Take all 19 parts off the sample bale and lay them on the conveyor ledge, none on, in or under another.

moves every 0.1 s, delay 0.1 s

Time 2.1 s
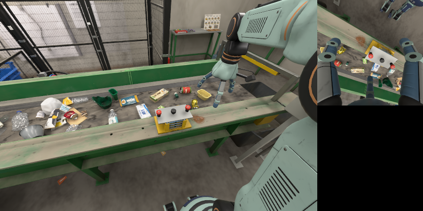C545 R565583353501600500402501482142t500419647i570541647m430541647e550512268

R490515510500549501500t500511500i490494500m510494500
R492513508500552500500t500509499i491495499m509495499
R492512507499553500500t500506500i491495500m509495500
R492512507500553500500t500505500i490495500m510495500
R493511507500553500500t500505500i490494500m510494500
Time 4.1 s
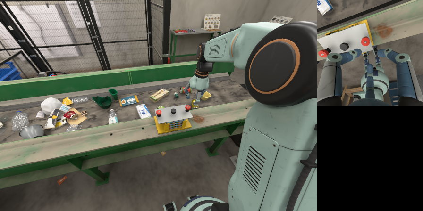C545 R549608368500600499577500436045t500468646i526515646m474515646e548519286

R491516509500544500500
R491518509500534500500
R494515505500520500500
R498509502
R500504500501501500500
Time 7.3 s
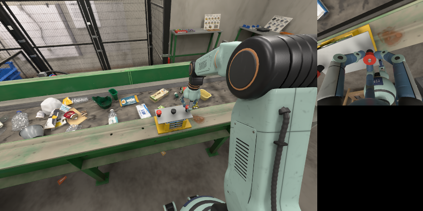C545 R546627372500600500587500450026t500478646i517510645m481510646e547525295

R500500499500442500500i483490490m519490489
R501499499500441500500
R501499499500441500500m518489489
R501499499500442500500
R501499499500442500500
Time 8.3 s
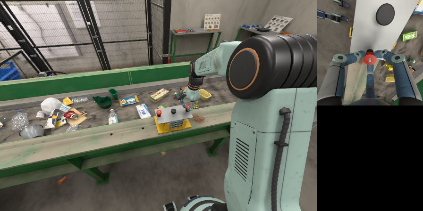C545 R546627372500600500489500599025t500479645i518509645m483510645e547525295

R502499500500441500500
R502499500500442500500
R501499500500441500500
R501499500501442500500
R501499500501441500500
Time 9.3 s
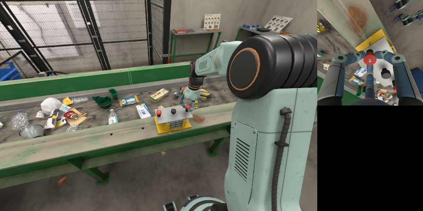C545 R546627372500600500428500431025t500479645i517510645m482510646e547524295

R500499500500455500500
R500499500500479500500
Rt500512495i487491493m516490491
Rt500509496i490493495m513492493
hold
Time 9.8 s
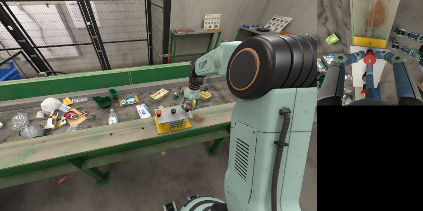C545 R546627372500600500482500402025t500479645i516510645m481510646e547525295

hold
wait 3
R500499500500502500500t500505498i495497498m507496497
R500499500500507500500t500501500i499500500m501500500
R500499500500526500500t500498500i502501500m498501500
R500499500500545500500t500497500i502502500m497501500
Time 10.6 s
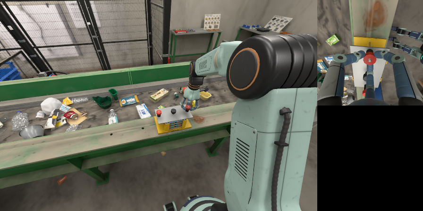C545 R546627372500600500479500402026t500478646i517510645m481510646e547524295

R500500500500554500500
R499501501500555500500t500499500
R500500501499556500500
R500500500499555500500i502501500m499500500
R500500500499556500500
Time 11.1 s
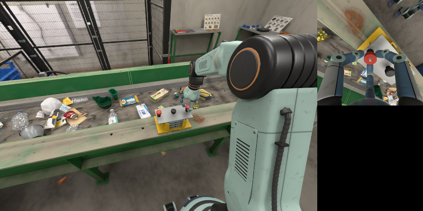C545 R546627372500600501412500453033t500475646i520511646m478512646e547524295

R500500500500555500500
R500500500500555500500t500499500i501501500m499501500
R500500500499554500500t500498501i501501501
R500500500499555500500i501501501
R500500500500556500500i501501501
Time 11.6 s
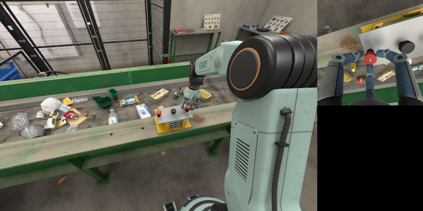C545 R546627372500600500421500561036t500474646i522513646m477513646e547524295

R500500500500556500500
R500500500500555500500
R500500500500555500500
R500500500500554500500
R500500500499554500500
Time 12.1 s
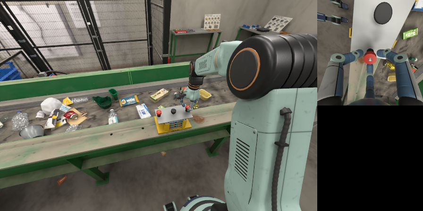C545 R546627372500600500515500599037t500473647i523514647m477513646e547524295

R500500500499556500500
R500500500500556500500
R500500500500556500500
R500500500500556500500
R500500500500555500500
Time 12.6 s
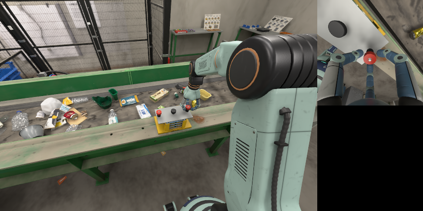C545 R546627372500600500593500536037t500473647i523514647m477513646e547525296

R500500500500556500500
R500500500500555500500
R500500500500555500500
R500500500500555500500
R500500500499556500500
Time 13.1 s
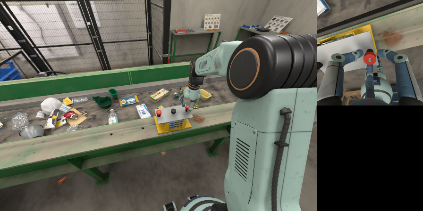C545 R546627372500600500578500438037t500473647i523514647m477513646e547524295

R500500500499550500500
R500500500500532499500
R500500500500511499500
R499500500500502500500
hold
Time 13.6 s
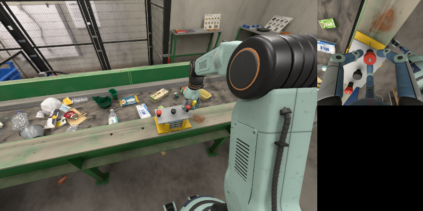C545 R546627372500600500519500402037t500473647i523514647m477513646e547524295

Rt500506500i495497500m504498501
R500500500500499500500
R500500500500497500500t500505500m504498500
R500500500500493500500t500504499i496497498m505498498
R500500500500487500500t500508496i490494495m510495495
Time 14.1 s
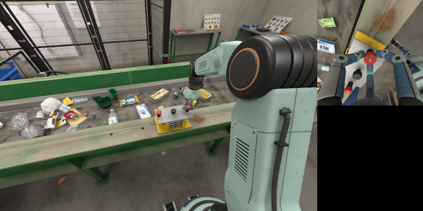C545 R546627372500600500520500402029t500478647i519512647m480511647e547524295

R500500500500471500500t500511495i486491493m514492493
R500499500500454500500t500509496i488492494m512493494
R500499500500446500500t500511495i486490493m514492493
R500499500500445500500
R500499499501445501500i487490493
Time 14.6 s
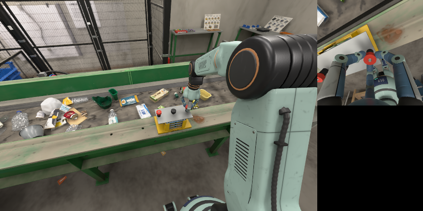C545 R546627372500600500574500433025t500480646i517511646m481510646e547525296

R500499499501445501500m514493493
R500499500500444500500
R500499500500446500500
R500499499500445500500
R500499499500446500500i488491493m513493494
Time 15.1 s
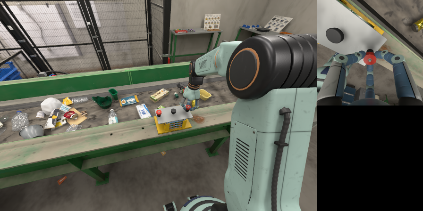C545 R546627372500600500592500540025t500480646i517511646m482510646e547525295

R500499500500446500500
R501499500501445500500
R501499500501445500500
R501499500500446500500
R500499500500445500500
